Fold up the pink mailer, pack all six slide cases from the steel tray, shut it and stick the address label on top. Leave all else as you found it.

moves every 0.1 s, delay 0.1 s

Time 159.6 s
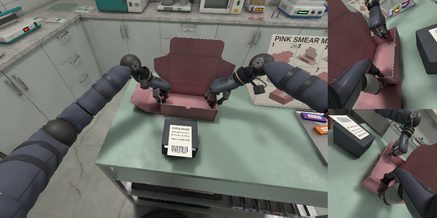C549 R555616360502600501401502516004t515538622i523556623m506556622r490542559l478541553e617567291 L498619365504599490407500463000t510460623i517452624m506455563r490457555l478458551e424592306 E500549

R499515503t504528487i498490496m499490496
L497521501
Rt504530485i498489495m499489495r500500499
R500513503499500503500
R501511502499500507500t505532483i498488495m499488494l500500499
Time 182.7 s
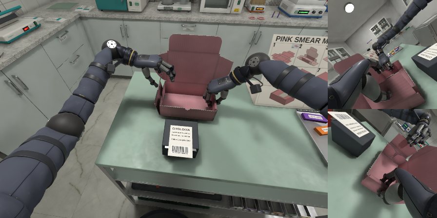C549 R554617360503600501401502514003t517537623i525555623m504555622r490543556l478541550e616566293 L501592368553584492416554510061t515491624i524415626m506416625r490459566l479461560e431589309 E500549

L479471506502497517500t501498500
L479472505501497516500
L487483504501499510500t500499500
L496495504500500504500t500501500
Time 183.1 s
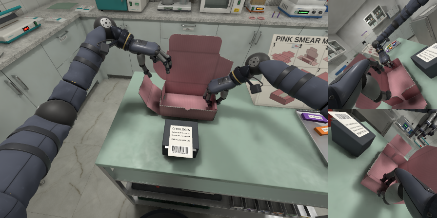C549 R554617360503600501401503514003t517537623i525555624m504555622r490543556l478541550e616566293 L493581369535594495407535508059t515490624i524415626m506416625r490459566l479461560e427578312 E500549

hold
hold
L482510505500496498500t500495500i500504500m500504500e482508493
L462517506500491497500t500488500i500511500m500512500
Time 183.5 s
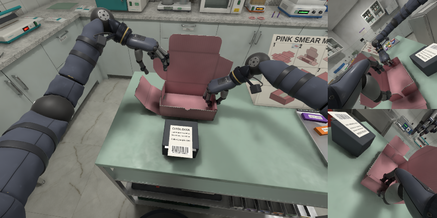C549 R553617360503600501401502514003t517537623i525555623m504555622r490543556l478541550e616566293 L492579369531595496405532508060t515491624i524415626m506416625r490459566l479461560e427576313 E500549

L452520506499489496500t500488500i500511500m500512500
L454520506499490496500t500496500i500502500m500502500r500500499
L455522505500490497500t501483497i499508499m500507498r500500498l500500498
L457525505500490497500t500499500i500503500m500502500r500501500l500500499
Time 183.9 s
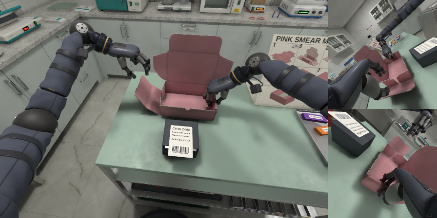C549 R554617360503600501401503514003t517537623i525555623m504555622r490543556l478541550e616565293 L474586371537593501407537494039t515480624i524425626m506427625r490459566l479461560e413583306 E500549

L467531504500492498500t501485497i499511498m499510498r500500499l500500499
L480534504499495499500t499506501i500499500m500499501r500500501l500500501
L492524503
L498509503500499500500i501496501
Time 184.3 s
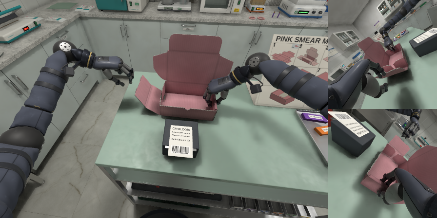C549 R554617360503600501401503514003t517537623i525555623m504555622r490543556l478541550e616565293 L459598371539592505410540484021t516469623i523433625m506433624r490460565l479461559e405591297 E500549

hold
hold
hold
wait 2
L502502502
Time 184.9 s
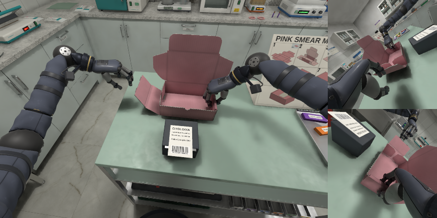C549 R554617360503600501401503514003t517537623i525555624m504555622r490543556l478541550e616565293 L458600371539592506410540483034t515478624i524429626m506429625r490460566l478461560e404592296 E500549

hold
hold
hold
L501517503
L503532503499501500500
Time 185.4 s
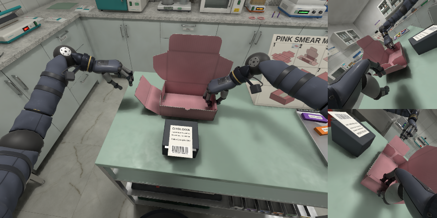C549 R554617360503600501401503514003t517537623i525555623m504555622r490543556l478541550e616565293 L459600371539592506410540483034t515478624i524429626m506429625r490460566l478461560e404592296 E500549

L505537503499502500500
L508531504500503500500
L516517503500505500500
L525502502500508500500
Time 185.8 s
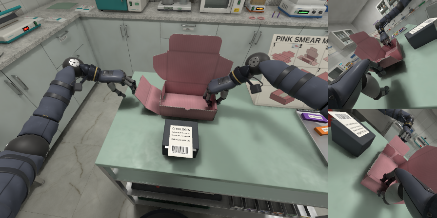C549 R554617360503600501401503514003t517537623i525555623m504555622r490543556l478541550e616565293 L461613371540592505410540485034t515478624i524429626m506429625r490460566l478461560e407596295 E500549

L528493502500509501500
L527491502500509501500
L526488503500508500500e514487515
L526486502499508500500
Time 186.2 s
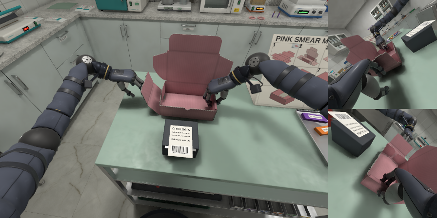C549 R553617360503600501401503514003t517537623i525555624m504555622r490543556l478541550e616565293 L471611371540592500408540497034t515478624i524429626m506429625r490460566l478461560e414594300 E500549

L526488502499509500500
L527493501500509500500
L527497501500506500500m500499500
L527499500499503500500
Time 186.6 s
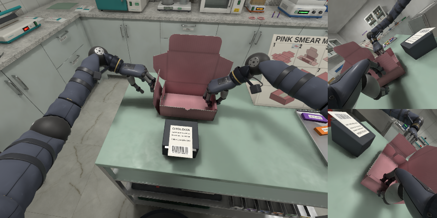C549 R554617360503600501401503514003t517537623i525555623m504555622r490543556l478541550e616566293 L483605370540592495409540509033t515478624i524429626m506429625r490460566l478461560e422589306 E500549

L526503499
L523506498m500498500
L519511498500500501500
L517517499500500502500i500496501
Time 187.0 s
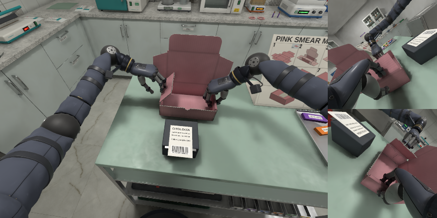C549 R554617360503600501401503514003t517537623i525555623m504555622r490543556l478541550e616566293 L492605369540592493409540511032t515478624i524431625m506430625r490460566l478461560e428589308 E500549

L516521500500500507500i501493501
L514522502501500512500i501492502m500499501
L510519503502500516500
L506519503502500518500
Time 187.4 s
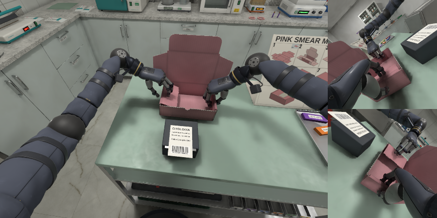C549 R553617360503600501401502514003t517537623i525555624m504555622r490543556l478541550e616566293 L499610368532595494406532512036t515478624i524427625m506426625r490460566l478461560e431589308 E500549

L504518503502500519500i500501500m500503500
L502515503502500518500m500503500
L501510503501500511500i500502499m500503500
hold
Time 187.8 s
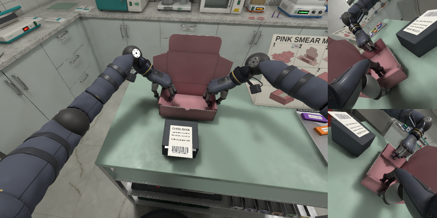C549 R553617360503600501401502514003t517537623i525555624m504555622r490543556l478541550e616566293 L500616368506600498401506513035t515478624i524427626m506428626r490460565l478461560e435585311 E500549

hold
hold
L496506503499499497500t500496500i500503500
L494506503498499494500i500504500
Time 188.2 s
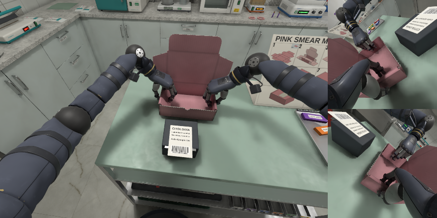C549 R553617360503600501401502514003t517537623i525555624m504555622r490543556l478541550e616566293 L500617368503600499401503513034t515478624i524428625m506429626r490460565l478461560e436585311 E500549

L491507503498499493500t500496500i500499500
L489508504498499493500t500501500i499500500
L489509504497499492500t501494498i499505499m500505498r500501499l501500499
L490510504497499492500t501494499i499505499r500501499
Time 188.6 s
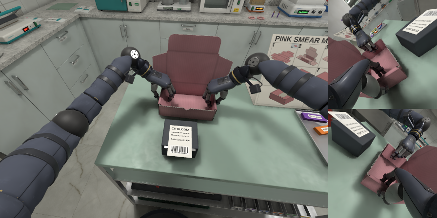C549 R553617361502600501401502514003t517537623i525555624m504555622r490543556l478541550e615566293 L499616368512599498402512513032t515475624i524427625m506427626r490459565l478461560e433587310 E500549

L492511503497500492500r500501499l500500498
R500502503500500500500 L500502503500500500500t500498500
Lt500498500i500504500m500505499r500501499
Lt500497499i500505499m500505499
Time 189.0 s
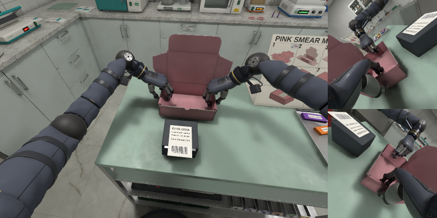C549 R553617360502600501401502514003t516537623i525555624m504555623r490543556l478541550e615566293 L498616368521598497403522514025t516469623i523429625m507429625r490459564l479461558e432589309 E500549

L499502501t500494498m500504499l501499499
L500502501499500500500t501492498i500505499m499505499r500500499
R501504500 Lt501492498
R502507499498500499500 L499502500499500496500t501491498m500505499l500500499
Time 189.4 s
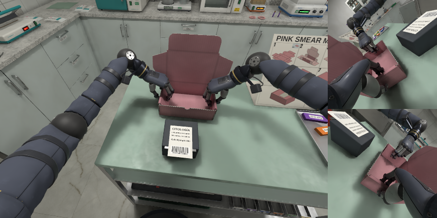C549 R553617360502600501401502514003t516537623i525555624m504555623r490543556l478541550e616565292 L499616368518598498403518513022t515469623i524432625m507432625r490459563l479460557e432588308 E500549

R504512497498500498500 L497501499498499492500t501489497i499505499m500505498r500500499
R505513497498500498500 L497500499498499489500t501488497i499506499m500506498
R505513497 L498500499498500489500t502488497i499506499m500507498
L499500500498500492500t502488496i499507499m500507498r500500499l500500499
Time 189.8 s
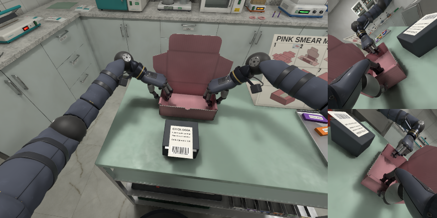C549 R554617360503600501401502513003t516538623i525555624m504556623r490543556l478541550e616566292 L498616368525597496404525512018t515467623i523434625m506434625r490459562l479460556e431591307 E500549

Lt502487496i499508499m500508498
Lt503485495i499508498
Lt503484494i499509497m499509497
Lt503482494i499510497m499510497r500500499l501499499
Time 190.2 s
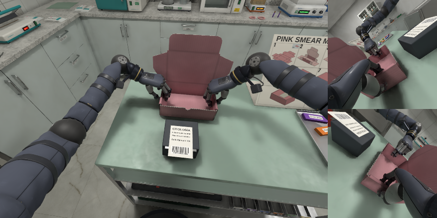C549 R554617360503600500401503513003t516537623i525555624m504556623r490543556l478541550e616566292 L498616367534594495407534512013t515465623i523436625m507436625r490459561l478460555e431593306 E500549

Lt503481493m499510496
R503513498 L501500500t503480493i499511497m499511496r500499499
L501500499t503479491i499512496m499511495
Lt504478491m500512495
Lt504477491i498512496r500500499l500500499
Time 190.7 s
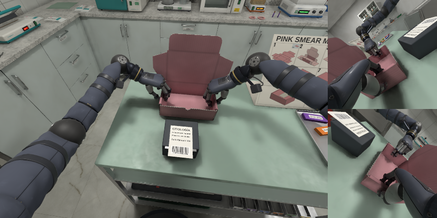C549 R554617360503600500401503513003t516537623i525555624m504556623r490543556l478541550e616566292 L498616367534594495407534512012t515464623i524437625m506437625r490458560l479459554e430593306 E500549

Lt504476490i498513496m500513495
Lt504475489i498513495m499513494
Lt504474488i498514495
hold
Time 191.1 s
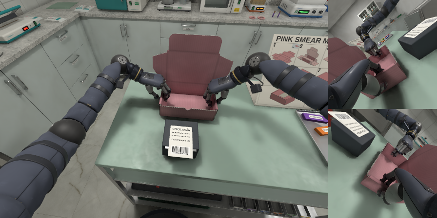C549 R554617360503600500401503513003t516537623i525555624m504556623r490543556l478541550e616566292 L498616367534594495407534512012t515464623i523437625m507437625r490458559l479459553e430593305 E500549

Lt505472487i498515494m499514493r499499499
hold
Lt505471486i498516494m499515493l500499499
Lt506470485r500500499
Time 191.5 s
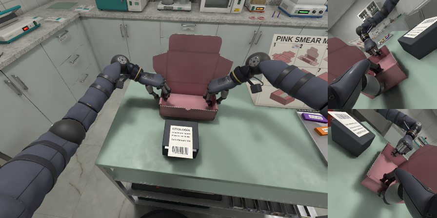C549 R554617360503600500401503513003t516537623i525555624m504555623r490543556l478541550e616566292 L498616367534594495407534512011t515464623i523438625m506438625r490458558l479459553e430593305 E500549

Lt506469484i498516494m500515493
hold
L502501501t506467483i498517493m500516492l500500499
L502504501
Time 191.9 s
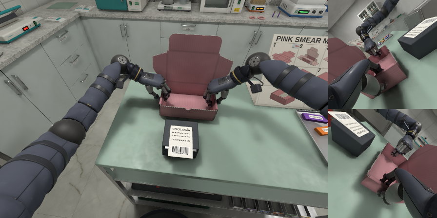C549 R554617360503600500401503513003t516537623i525555624m504555623r490543556l478541550e616566292 L498616367534594495407534512010t515463623i523438625m506438625r490458558l478458552e430593306 E500549

L502508500t506466481i497518493m498517492r500499499
L501510500t506465480
L501514500
L502517500
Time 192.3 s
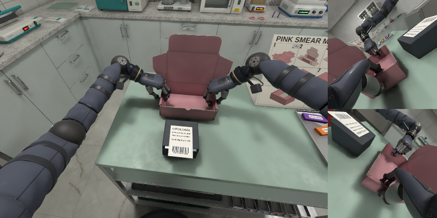C549 R554617360503600501401503513003t516537623i525555624m504555623r490543556l478541550e616566292 L498616367534594496407535512010t516463623i524438625m506438625r490457557l478458551e430593306 E500549

L502520500499500502500t505466481i497519492m499518490r500500499
R504513498 L503520500499500507500
L504520500499499512500
L505520500499499514500
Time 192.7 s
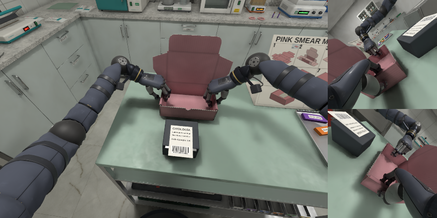C549 R554617361503600501401503514003t515537623i525555624m504556623r490543556l478541550e616566293 L498617368532595497406532513009t516463622i523438625m506438624r490456556l478458551e431593306 E500549

L504520500499500514500
L504519501499500515500
L503517501499500516500
L503515501499499516500i498517494m499516494
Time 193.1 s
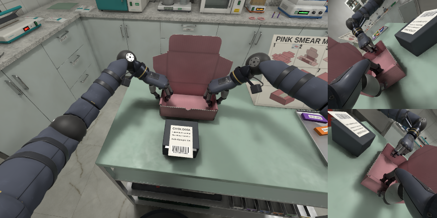C549 R554617361503600501401503514003t515537623i525555624m503556623r490543556l478541550e616566293 L499617368515599499402515513009t515464623i523440624m506440622r490456556l478458551e432590309 E500549

L502514501500499514500
R503513499 L500514502500499509500
hold
L498514502
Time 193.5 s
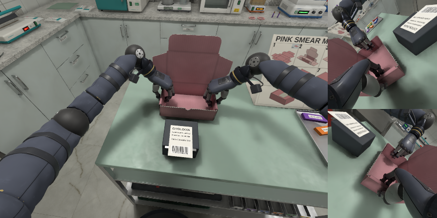C549 R554617361503600501401503513003t515537623i525555624m503556623r490543556l478541550e616566293 L499617367499600501401499513010t515466623i523442623m504441622r490456556l478458551e434586311 E500549

hold
L498513502
L498510501
L498507501499500503500
L498504501
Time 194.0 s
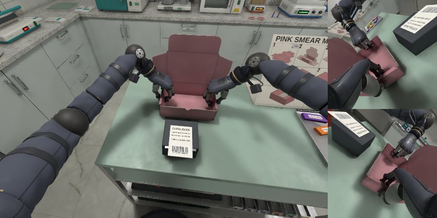C549 R554617360503600501401503513003t515537623i525555624m504556623r490543556l478541550e616566292 L499617367499600500401499513009t515466623i523442623m504442623r490456556l478458551e434586310 E500549

L499501500499500500500
L498500500498499495500
L499500501498500490500t505464481i498516494m501514493
L499500501498500488500
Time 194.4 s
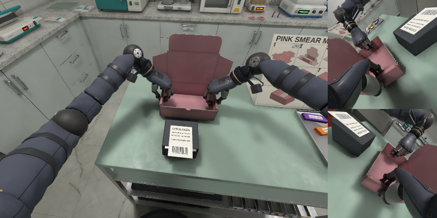C549 R554617360503600501401503513003t515537623i525555624m504556623r490543555l478541550e616566292 L498616366503600499401503513003t515462622i523444623m504444622r490456556l478458551e433586310 E500549

L499500501498499488500
L498501501498500487500
L498501502498500487500
L498501501498499487500i496516492m503515491r500501499
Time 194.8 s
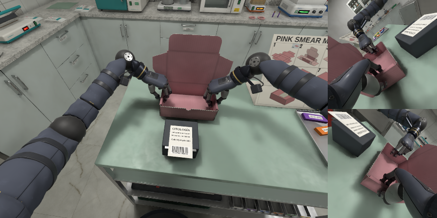C549 R554617360503600501401503513003t515537623i525555624m504556623r490543555l478541550e616566292 L498616366519598497403519513003t515462623i525444624m502444623r490456557l478458551e431591307 E500549

L498500501498499488500
hold
Li495517491m504516490
hold
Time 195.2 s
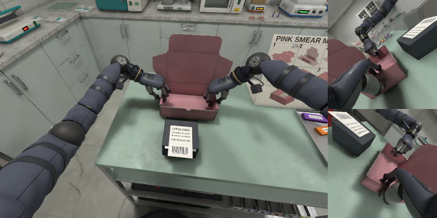C549 R554617360503600501401503513003t515537623i525555624m504556623r490543555l478541550e616566292 L498616366533594496407533513004t515462623i525443624m501444624r490456557l478458551e430594305 E500549

L501501502498500499500
hold
hold
L501504500499499498500t504468483i498517492m498515491
